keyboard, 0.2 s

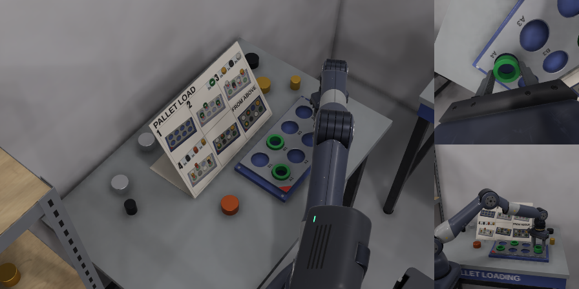R 301 1549 1208, 0 100 0, -94 0 -34, 55. Base. Camera 1616, -3 81 58, 100 4 0

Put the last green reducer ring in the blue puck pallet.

> f6 x15
